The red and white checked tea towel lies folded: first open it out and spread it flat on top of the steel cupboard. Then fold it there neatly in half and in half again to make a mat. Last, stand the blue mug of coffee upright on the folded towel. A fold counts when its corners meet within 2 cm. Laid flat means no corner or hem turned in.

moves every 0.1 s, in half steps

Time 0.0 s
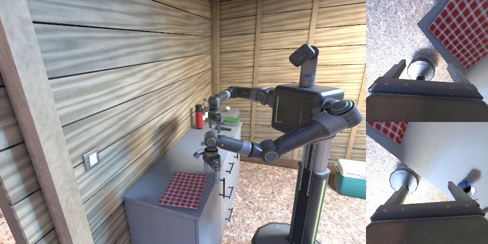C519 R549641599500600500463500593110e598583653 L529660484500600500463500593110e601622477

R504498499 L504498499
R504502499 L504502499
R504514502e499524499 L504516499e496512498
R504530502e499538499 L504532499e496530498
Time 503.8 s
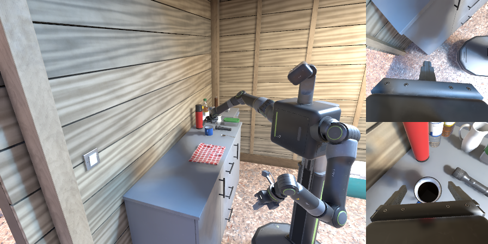C519 R553678730478574564595500532110e616598660 L573675440459583536589529534000e652675427

hold
R500520508
R498546518
R496560514
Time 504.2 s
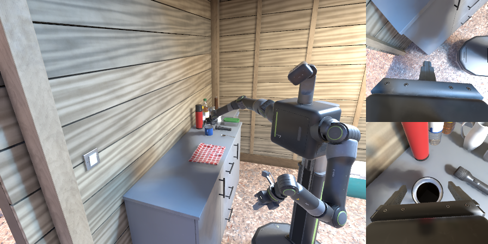C519 R552683732479574564595500532110e617608659 L573675440459583537589529534000e651675428

R498558507
R500548500
R503538497
R504520496
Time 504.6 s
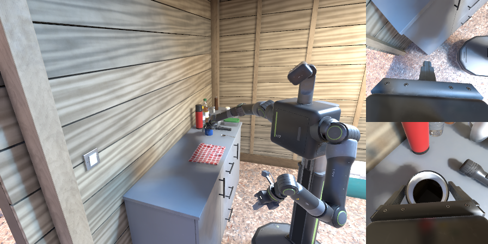C519 R552695733479574564595500532110e615622656 L573675440459583536589529534000e652675427

hold
hold
hold
R503498500499500501460
R501498499499500501460
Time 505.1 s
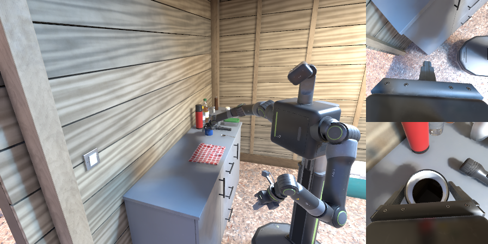C519 R552695733478574564595500532110e615623656 L573675440459583536589529534000e652675428

R503496497501500501460
R503496497501500501460
R504496499500500500460
R503496497500500500490
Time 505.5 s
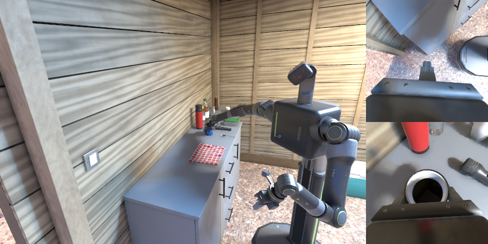C519 R552695733478574564595500532083e615623656 L573675440459583537589529534000e651675428

R503496497500500500490
R501498499500500500490
hold
hold
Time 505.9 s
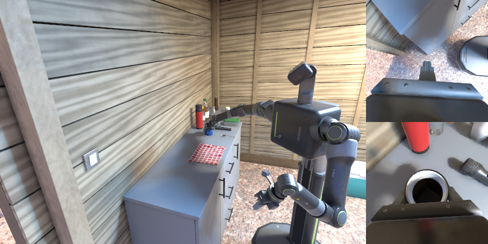C519 R552695733478574564595500532083e615623656 L573675440459583537589529534000e651675427

R504496499
hold
hold
R503484497
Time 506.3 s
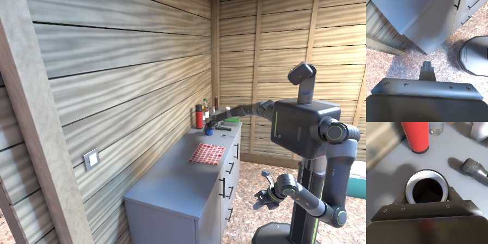C519 R552695733478574564595500532083e615623656 L573675440459583536589529534000e651675427

R503472497
R503458497
R502450493
R501446480
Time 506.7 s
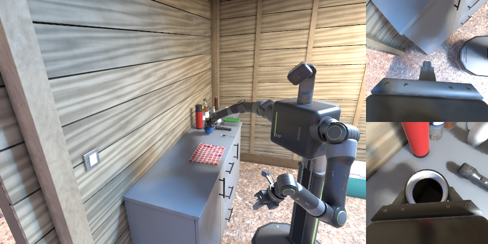C519 R552688733478574564595500532083e617614658 L573675440459583536589529534000e652675427

R498448464
R493462442500498500500
R491478422
R490490415500498500500
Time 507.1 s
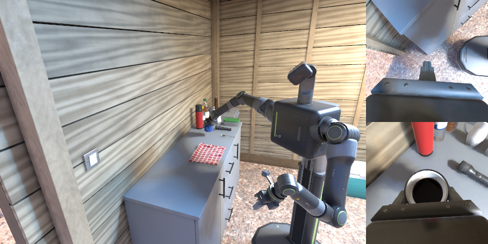C519 R550681721477574564594500533083e616597659 L573675440459583536589529534000e652675427

R489496413500496500500
R489496413
R489494413500496500500
R489494413500496500500
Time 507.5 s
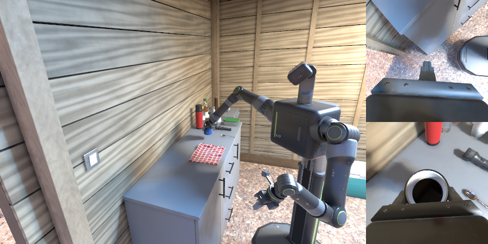C519 R547681704476574563594500535083e609586657 L573675440459584536589529534000e652675428

R490494415500496500500
R487494414499494501500
R489496413499494501500
R490496415500496500500
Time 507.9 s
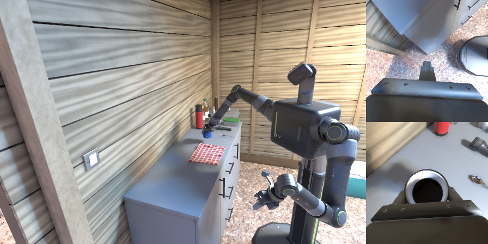C519 R543680685474574562592500539083e607586656 L573675440459584536589529534000e652675428

R490496417500496500500
R489496416500494500500
R487496414501494501500
R487496414500496503500
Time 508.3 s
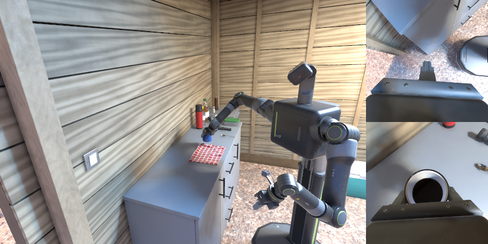C519 R540680664471574561590500543083e612602659 L573675440459584536589529534000e652675428

R489496416499496501500
R489496416500496500500
R489498416500496500500
R490504420
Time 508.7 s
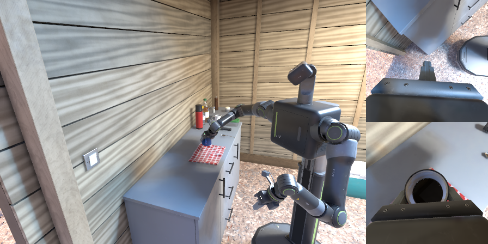C519 R537680645470574560589500545083e612626654 L573675440459584536589529534000e651675428

R492512429
R494524446
R497532467
R501534483
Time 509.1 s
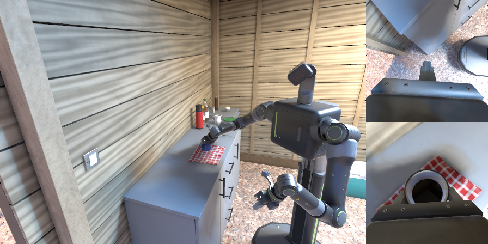C519 R535686633470574560589500545083e611648643 L573675440459584536589529534000e651675428

R502530493
R503524497
R503518497
R504514499
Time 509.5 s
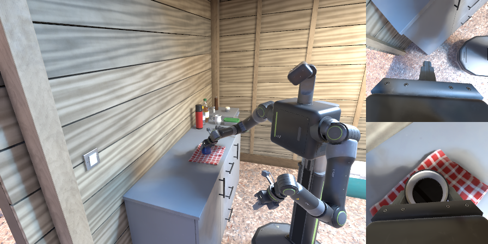C519 R535692632469574560589500545083e613654639 L573675440459583536589529534000e651675428

R503510500
hold
R503498497
hold
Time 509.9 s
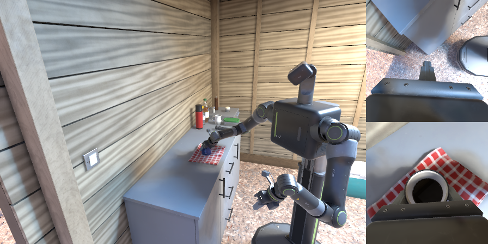C519 R535694632469574560589500545083e614656638 L573675440459583536589529534000e651675428

hold
R503498500500498500527
hold
hold
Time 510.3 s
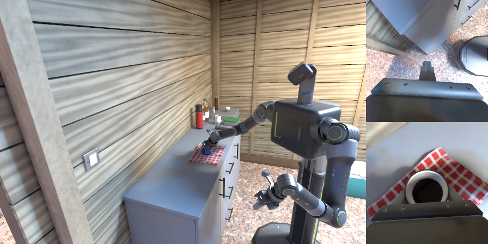C519 R535694633469574560589500546083e614655638 L573675440459583536589529534000e651675428

hold
hold
hold
R503498497
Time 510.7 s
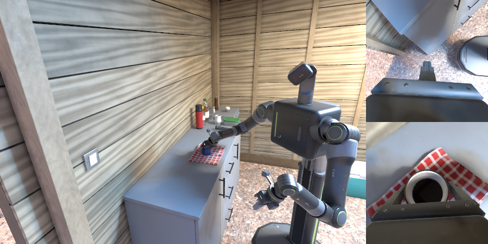C519 R535694633469574560589500546110e614655638 L573675440459583536589529534000e651675428

hold
hold
hold
hold
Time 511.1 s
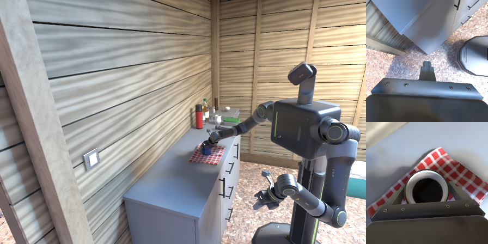C519 R535694632469574560589500546110e614656638 L573675440459583537589529534000e651675428

hold
R504492499
R506462492
R512430486
